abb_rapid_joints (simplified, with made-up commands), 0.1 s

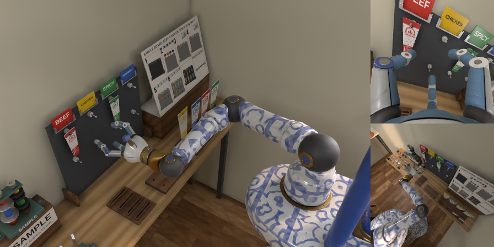R joints 27 97 82 111 -7 -87 11, 691 186 286, 100 -5 -4, -5 -99 -11, 74, tips 0 -45 146, 39 23 146, -39 22 147. Torso joints 597. Base. Camera 38 791 1088, 39 -65 -65, -86 -51 0
MoveAbsJ [27.1,97.1,81.8,110.7,-7.4,-86.9,11.3], v10, fine, tool0;
g_MoveTo 74.1;
Set_thumb [0.0,-45.0,146.5];
Set_index [38.9,22.6,146.2];
Set_middle [-39.4,22.3,146.6];
Set_torso [597.4];
Set_base [0.0,0.0,0.0];

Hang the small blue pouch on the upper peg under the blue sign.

MoveAbsJ [34.4,97.2,79.5,119.1,-10.8,-88.5,11.8], v400, fine, tool0;
g_MoveTo 74.3;
Set_index [39.7,22.7,146.4];
Set_middle [-40.0,22.5,146.8];
Set_torso [594.9];
